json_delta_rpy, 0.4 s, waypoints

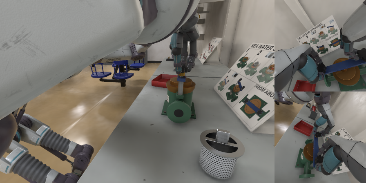R 698 -64 214, 0 -1 -100, 59 81 0, 29, tips 22 30 153, 31 80 155, 5 78 155. L 736 96 214, -1 -1 -100, -100 1 1, 26, tips 20 -29 153, 30 -78 155, 6 -72 153. Camera 574 -557 323, -8 92 -38, 100 7 -4

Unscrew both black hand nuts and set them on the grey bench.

{"right": {"position": {"x": -2.4, "y": -2.5, "z": 8.9}, "rotation": {"roll": 0.5, "pitch": 0.2, "yaw": 0.0}, "grip": 0.12, "thumb": {"thumb_x": 2.3, "thumb_y": 24.5, "thumb_z": -6.4}, "index": {"index_x": -1.5, "index_y": -21.8, "index_z": -7.3}, "middle": {"middle_x": 1.0, "middle_y": -11.4, "middle_z": -4.3}}, "left": {"position": {"x": -3.2, "y": -2.8, "z": 8.2}, "rotation": {"roll": 0.4, "pitch": -0.7, "yaw": 9.6}, "grip": 0.09, "thumb": {"thumb_x": 3.6, "thumb_y": -19.5, "thumb_z": -5.0}, "index": {"index_x": -1.0, "index_y": 19.9, "index_z": -7.0}, "middle": {"middle_x": 0.1, "middle_y": 3.4, "middle_z": -0.9}}}
